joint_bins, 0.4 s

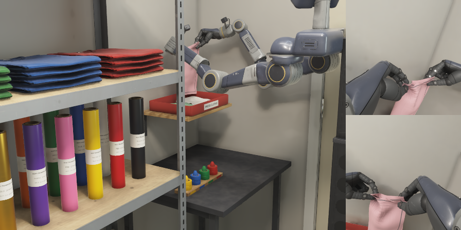R joints 10 73 -1 68 28 -73 15, 727 -182 1343, 47 49 -73, 87 -15 46, 0, tips 15 38 125, 23 50 125, 4 50 125, -10 43 56, -22 42 51. L joints -5 82 -13 32 73 -51 2, 742 -87 1329, 2 -90 -44, -91 16 -38, 0, tips 15 -42 122, 23 -55 124, 5 -53 124, -10 -43 56, -22 -41 51. Torso joints 674. Base. Camera -527 1656 1490, 59 -77 -22, -79 -61 -2

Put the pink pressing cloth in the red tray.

128 124 128 128 128 128 128 0 128 128 128 128 128 128 128 128 128 128 128 128 128 128 128 127 125 129 127 129 130 124 0 128 128 128 128 128 128 128 128 128 128 128 128 128 128 128 128 128 128 128
